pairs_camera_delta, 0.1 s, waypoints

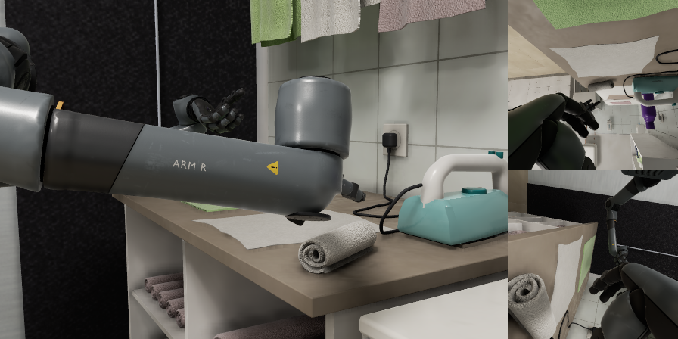R 100 23 685, 62 40 68, -67 -19 72, 81, tips 17 -2 123, 28 96 125, 6 95 125, -17 96 121. L -40 -153 1165, 71 -40 -58, 11 -76 65, 60, tips 17 -8 124, 27 -85 125, 6 -86 125, -16 -85 121. Camera 1072, -1 -99 -10

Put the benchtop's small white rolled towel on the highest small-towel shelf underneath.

R: position x=-5 y=+5 z=-6 rotation rx=-2.2 ry=-3.5 rz=-1.1 grip=-1 thumb thumb_x=+0 thumb_y=+0 thumb_z=+1 index index_x=+0 index_y=+0 index_z=+0 middle middle_x=+0 middle_y=-1 middle_z=+0 ring ring_x=+0 ring_y=+0 ring_z=+0 | L: position x=+0 y=+1 z=-1 rotation rx=-4.2 ry=-2.4 rz=+1.7 grip=+1 thumb thumb_x=+0 thumb_y=+1 thumb_z=+0 index index_x=+0 index_y=+0 index_z=+0 middle middle_x=+0 middle_y=-1 middle_z=+0 ring ring_x=+0 ring_y=+0 ring_z=+0
